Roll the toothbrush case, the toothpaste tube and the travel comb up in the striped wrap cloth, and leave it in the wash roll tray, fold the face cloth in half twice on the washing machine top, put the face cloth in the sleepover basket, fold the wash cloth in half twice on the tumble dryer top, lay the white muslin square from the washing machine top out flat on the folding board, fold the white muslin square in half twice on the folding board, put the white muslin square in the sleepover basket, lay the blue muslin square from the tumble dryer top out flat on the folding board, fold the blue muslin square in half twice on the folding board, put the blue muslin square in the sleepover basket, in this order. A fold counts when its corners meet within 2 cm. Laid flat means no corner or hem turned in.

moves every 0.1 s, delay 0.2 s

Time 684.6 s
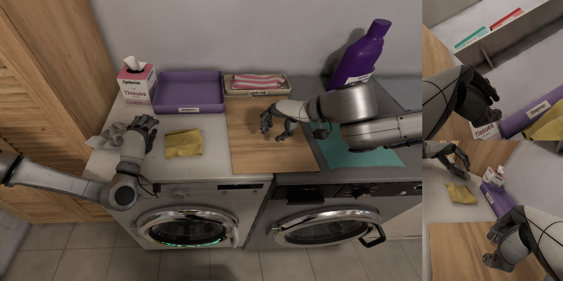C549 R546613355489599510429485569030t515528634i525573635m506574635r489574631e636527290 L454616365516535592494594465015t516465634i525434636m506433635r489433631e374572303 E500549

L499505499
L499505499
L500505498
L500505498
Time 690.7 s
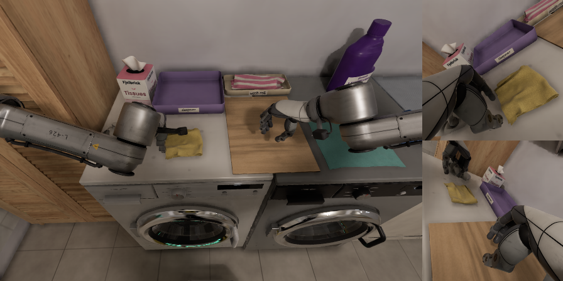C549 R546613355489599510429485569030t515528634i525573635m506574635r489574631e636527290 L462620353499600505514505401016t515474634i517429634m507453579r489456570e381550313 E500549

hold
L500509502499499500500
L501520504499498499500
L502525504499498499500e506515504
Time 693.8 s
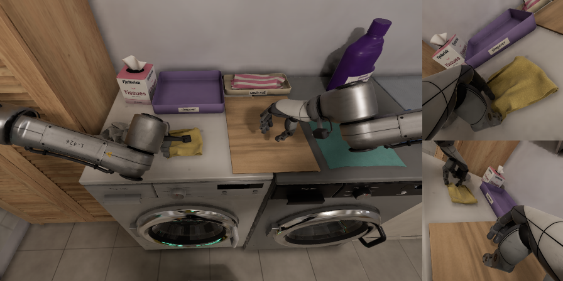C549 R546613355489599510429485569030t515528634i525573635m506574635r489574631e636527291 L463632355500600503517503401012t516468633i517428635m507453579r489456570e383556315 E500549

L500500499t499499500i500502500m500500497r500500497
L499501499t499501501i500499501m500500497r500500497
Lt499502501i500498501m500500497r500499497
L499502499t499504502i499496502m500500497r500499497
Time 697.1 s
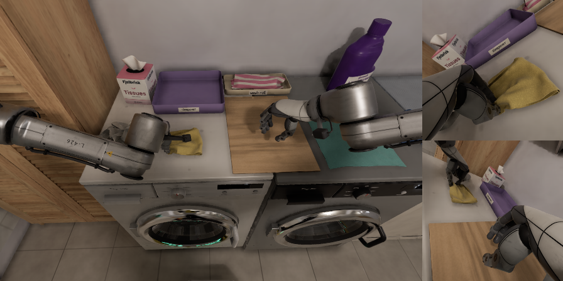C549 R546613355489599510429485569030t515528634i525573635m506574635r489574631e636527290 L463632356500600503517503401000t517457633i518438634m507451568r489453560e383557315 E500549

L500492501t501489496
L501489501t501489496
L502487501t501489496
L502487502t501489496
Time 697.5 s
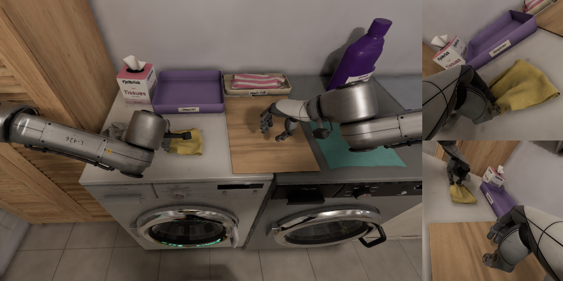C549 R546613355489599510429485569030t515528634i525573635m506574635r489574631e636527290 L463629357500600503517503401000t517457633i517438634m507451568r489454560e383556315 E500549

L503488503t501489496
L503489503t501489496
L503490502t501489496
L501493501t501489496
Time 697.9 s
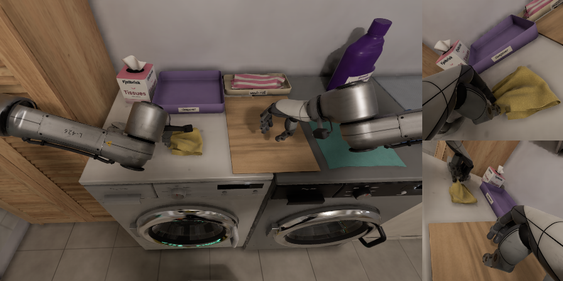C549 R546613355489599510429485569030t515528634i525573635m506574635r489574631e636527290 L465624358500600503517503401000t517457633i517438634m507451568r489454560e384553315 E500549

Lt501489496
Lt501489496
Lt501489496
R498499498501501500500t500501500i500499500m500499500r500499500 Lt501489496
R489499496505503503500t500503500i500498500 Lt501489496
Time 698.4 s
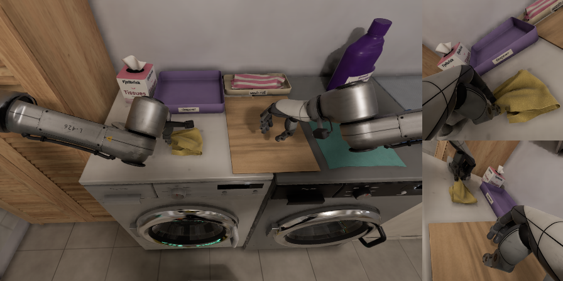C549 R546613355489599510429485569030t515528634i525573635m506574635r489574631e636527290 L465622359500600503517503401000t517457633i517438634m507451568r489454560e384551316 E500549

R480498493509506507500t500508498i500496499m500498499r500498500 Lt501489496
R476498491512508509500t500502500i500498500m500498500 Lt501489496
R475498491513508509500t500502500i500498500m500499500r500497500 Lt501489496
R474498492513508509500t499497501i500501501m500500501r500499500 Lt501489496
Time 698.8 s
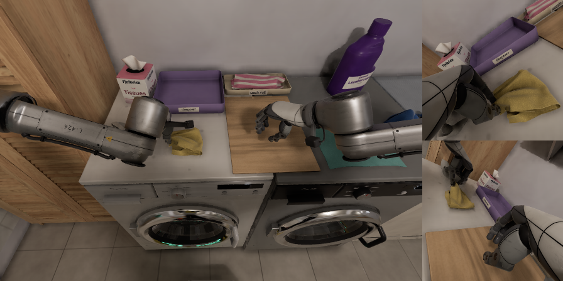C549 R541612354484597519435475572022t516533633i525571635m506572635r489572631e638535289 L465622359500600503517503401000t517457633i517438634m507451568r489454560e384551316 E500549

R474498492513508510500t500501500i500497500m500497500r500497500 Lt501489496
R474499492512508510500i500498500m500499500e490548507 Lt501489496
R474499492512508510500t500508498i499495498m500498499r500497500e486547509 Lt501489496
R473499492513508509500t500501500i500498500m500498500e482549510 Lt501489496
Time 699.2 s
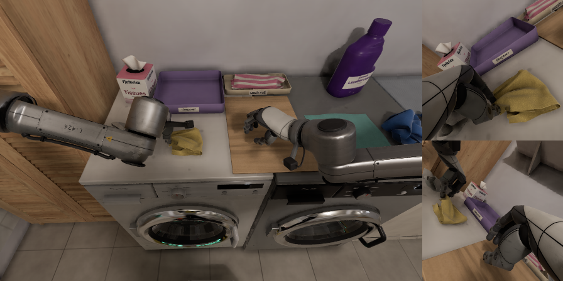C549 R530611352476589539448454572022t516532634i525569635m506570635r489569631e639555290 L465622359500600503517503401000t517457633i517438634m507451568r489454560e384551316 E500549

R472500492513508509500i500499500m500500501r500498500e477553509 Lt501489496
R469503493514507508500t500503500i500498500m500499500e470555510 Lt501489496
R465509494515507507500t500500501i500499500m500498500e462557511 Lt501489496
R463511495515507506500m500499500e456556510 Lt501489496
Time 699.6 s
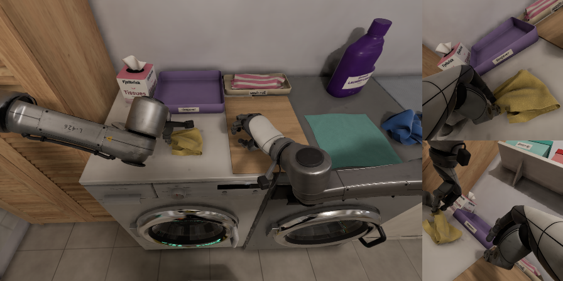C549 R519610350470577557464436568017t516534634i525566635m506569635r489567631e632575293 L465623359500600503517503401000t517457633i517438634m507451568r489454560e384551316 E500549

R462511495514508506500t500504499i500497500m500497500r500499500e453553507 Lt501489496
R462511494514508506500t500501500i500500501e451549504 L500499499t501489496
R462511494515507506500t500503500i500499500m500499500e450543502 Lt501489496
R462512494515507506500t500506499i500498499m500499500e449538501 Lt501489496
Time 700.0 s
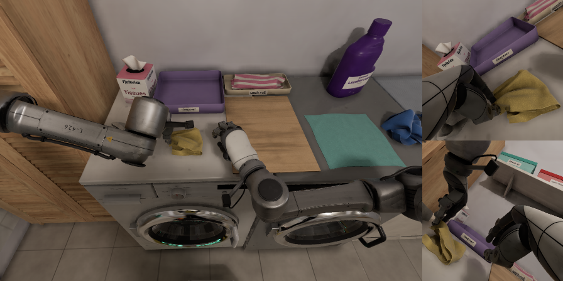C549 R504614349471560574477420556012t516538634i525564635m506567635r489566631e615598297 L465623359500600503517503401000t517457633i517438634m507451568r489454560e385551316 E500549

R465511495513507505500t500499500i501500500e452531499 Lt501489496
R478506496508504503500i500501500m500499500 Lt501489496
Lt501489496
Ri500501500 Lt501489496
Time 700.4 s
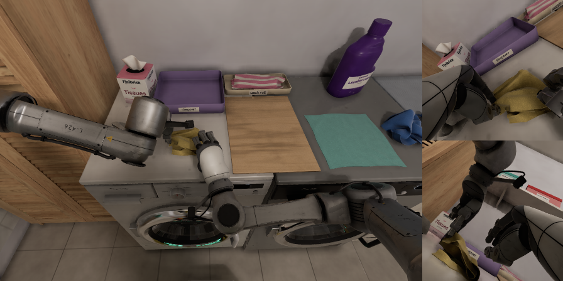C549 R489618348476542587489409540009t517539634i525564635m506565635r489565631e594615297 L465623359500600503517503401000t517457633i517438634m507451568r489454560e385551316 E500549

Lt501489496
Lt501489496
Lt501489496
Lt501489496
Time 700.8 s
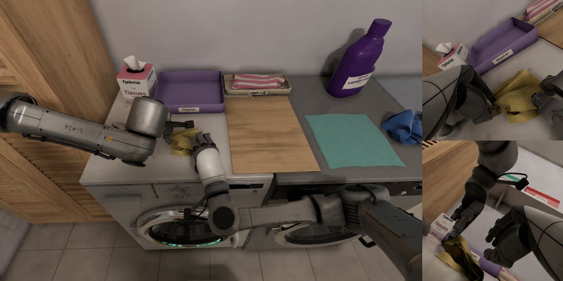C549 R489618348476541588489409540012t516537634i525565635m506565635r489565631e591616297 L465623359500600503517503401000t517457633i517438634m507451568r489454560e385551316 E500549

R501499499 Lt501489496
Lt501489496
Lt501489496
Lt501489496
Lt501489496
L501501498497499499500t501489496
L503504495493500498500t501489496
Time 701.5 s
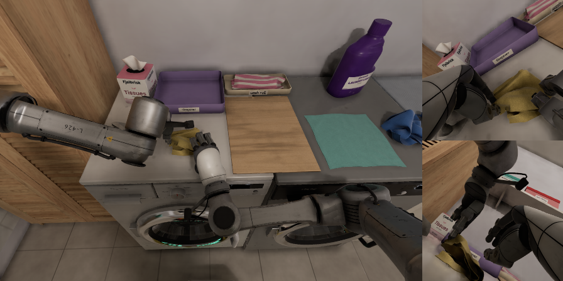C549 R489618348476541588489409540012t516537634i525565635m506565635r489565631e591616297 L465623359500600503517503401000t517457633i517438634m507451568r489454560e385551316 E500549

L504506493490500498500t501489496e504495503
L504507493489500498500t501489496
L504508494491500499500t501489496
L503509496495500499500t501489496
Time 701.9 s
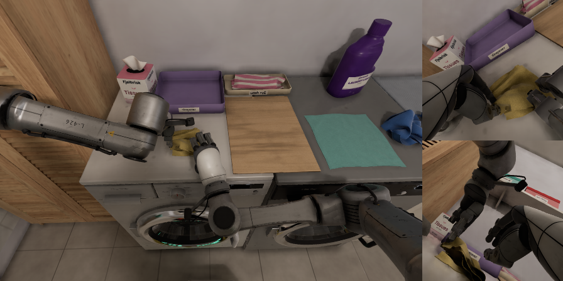C549 R489618348476541588489409540012t516537634i525565635m506565635r489565631e591616297 L467625357502600492517492402000t517457633i517438634m507451568r489454560e385550316 E500549

L502507498t501489496
L501503499499500500500t501489496
L500500499t501489496
Lt501489496
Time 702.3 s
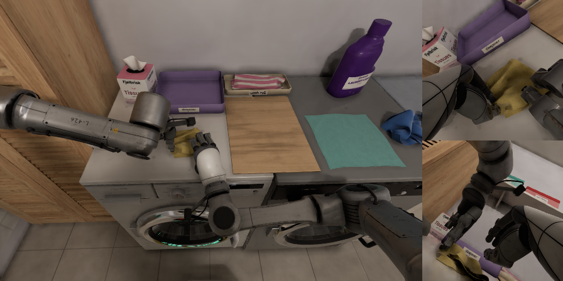C549 R489618348476541588489409540012t516537634i525565635m506565635r489565631e591616297 L467629355503599485517485403000t517457633i517438634m507451568r489454560e386551317 E500549

Lt501489496
L502501497503501501500t501489496
L505503494509501502500t501489496
L506504493513501502500t501489496
L505504494515500502500t501489496
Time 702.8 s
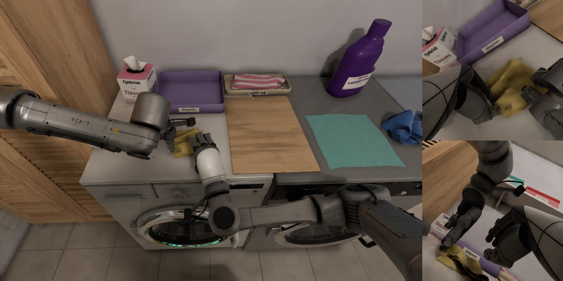C549 R489618348476541588489409540012t516537634i525565635m506565635r489565631e591616297 L467629355502599486516486402000t517457633i517438634m507451568r489454560e386552317 E500549

L503504496512500502500t501489496
Lt501489496
Lt501489496
Lt501489496
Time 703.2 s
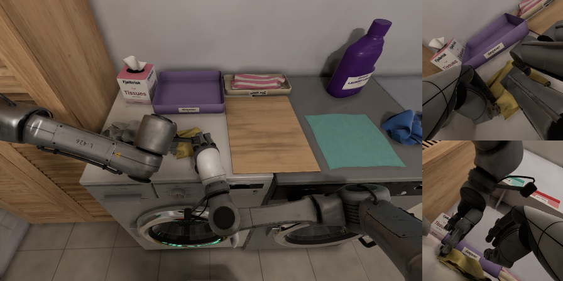C549 R489618348476541588489409540012t516537634i525565635m506565635r489565631e591616297 L469631354499600505516505401000t517457633i517438634m507451568r489454560e388559318 E500549

Lt501489496
L500500499t501489496
L500501499t501489496
L500503499t501489496
L501503499t501489496
L501503499t501489496
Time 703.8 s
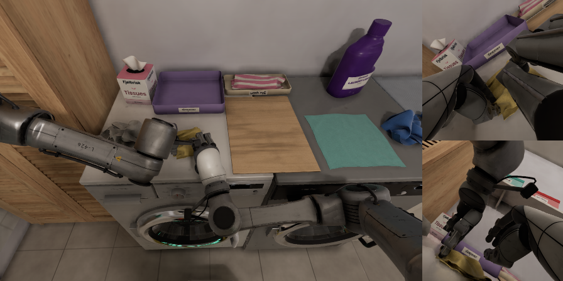C549 R489618348476541588489409540012t516537634i525565635m506565635r489565631e591616297 L469631354499600506516506401000t517457633i517438634m507451568r489454560e388559317 E500549

Lt501489496
L500502499t501489496
Lt501489496
Lt501489496
Lt501489496
Lt501489496
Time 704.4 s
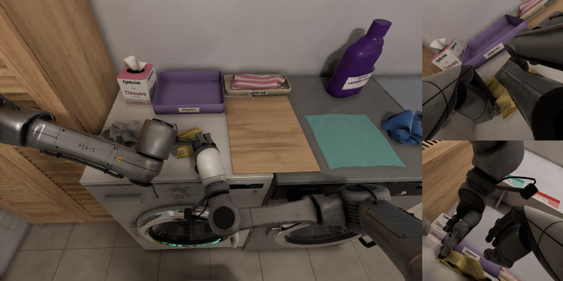C549 R489618348476541588489409540012t516537634i525565635m506565635r489565631e591616297 L469632354499600506516506401000t517457633i517438634m507451568r489454560e388560318 E500549

Lt501489496
Lt501489496
Lt501489496
Lt501489496
R503500492501499500500 Lt501489496
R507501479501498500500 Lt501489496
R509503470500497500500e513504490 Lt501489496
R510503467500497500500e513503489 Lt501489496
R508503475501497500500e511502491 Lt501489496
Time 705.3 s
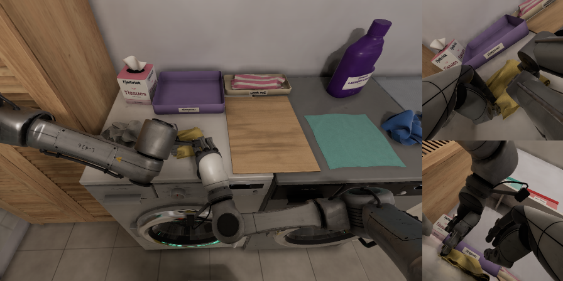C549 R491619342474541588488409539012t516537634i525565635m506565635r489565631e593617295 L469632354499600506516506401000t517457633i517438634m507451568r489454560e388560318 E500549

R504500487e506501496 Lt501489496
Lt501489496
Lt501489496
Lt501489496
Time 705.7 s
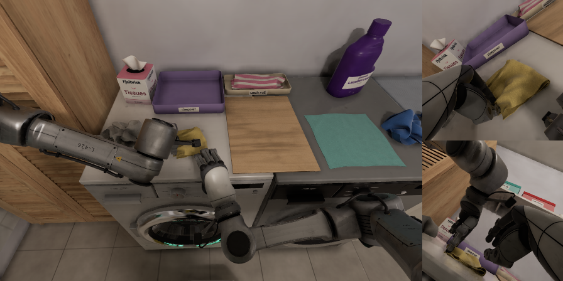C548 R493619334471540587487408538012t516537634i525565635m506565635r489565631e597618292 L469631354499600506516506401000t517457633i517438634m507451568r489454560e388560318 E500549

Lt501489496
L500499499t501489496
L500496499t501489496
L501494499499500500500t501489496
L502492499498500500500t501489496
L503492498t501489496
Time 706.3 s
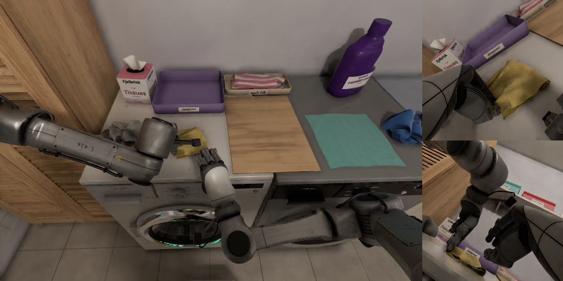C549 R493619334471540587487408538012t516537634i525565635m506565635r489565631e597618292 L469631354499600506516506401000t517457633i517438634m507451568r489454560e388559318 E500549

L504495497t501489496
L506497495500499500500t501489496
L508499494t501489496
L508500493t501489496
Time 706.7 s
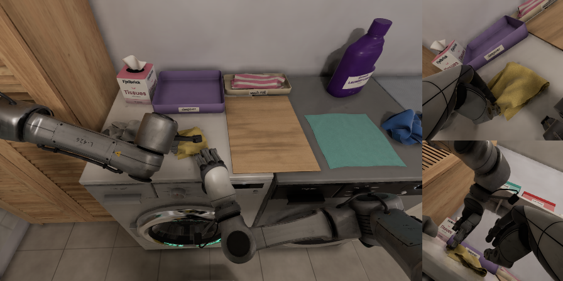C549 R493619334471540587487408538012t516537634i525565635m506565635r489565631e597618292 L470628354499600504516504401000t517457633i517438634m507451568r489454560e389558318 E500549

L505504495501500500500t501489496
L502506497502500500500t501489496
L501505499t501489496
Lt501489496
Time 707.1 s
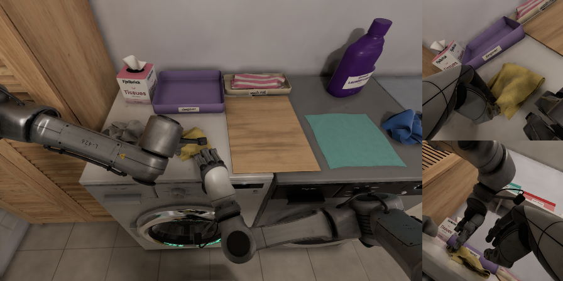C549 R493619334471540587487408538012t516537634i525565635m506565635r489565631e597618292 L473629352499600504517504401000t517457633i517438634m507451568r489454560e391559319 E500549

Lt501489496
Lt501489496
Lt501489496
L500501499t501489496
L500502499t501489496
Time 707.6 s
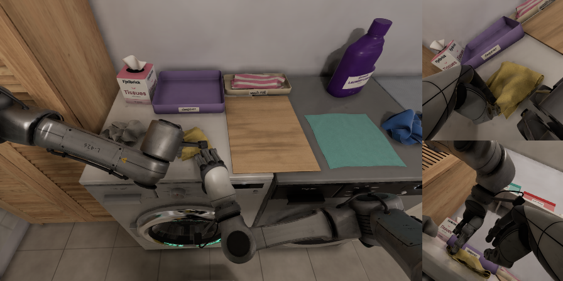C549 R493619334471540587487408538012t516537634i525565635m506565635r489565631e597618292 L473630352499600505517506402000t517457633i517438634m507451568r489454560e391561319 E500549

L500503499t501489496
L500503499t501489496
L500503499t501489496
Lt501489496
